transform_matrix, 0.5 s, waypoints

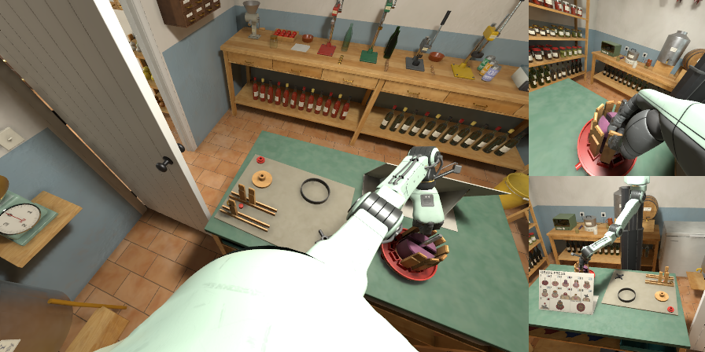R 426 -576 187, -6 -34 -94, -99 16 0, 3, tips 19 44 148, 31 65 150, 7 67 150, -13 52 67. Base. Camera 104 1 895, 59 2 -80, 3 -100 0
matrix: -0.151 -0.987 -0.056 0.426 -0.926 0.161 -0.341 -0.576 0.346 0.000 -0.938 0.187; gripper: 0.003; thumb: 0.019 0.044 0.148; index: 0.031 0.065 0.150; middle: 0.007 0.067 0.150; ring: -0.013 0.052 0.067
base: 0.000 0.000 0.000

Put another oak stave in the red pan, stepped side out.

matrix: -0.151 -0.987 -0.054 0.425 -0.926 0.160 -0.341 -0.576 0.346 -0.001 -0.938 0.175; gripper: 0.000; thumb: 0.022 0.069 0.139; index: 0.028 0.052 0.145; middle: 0.007 0.056 0.145
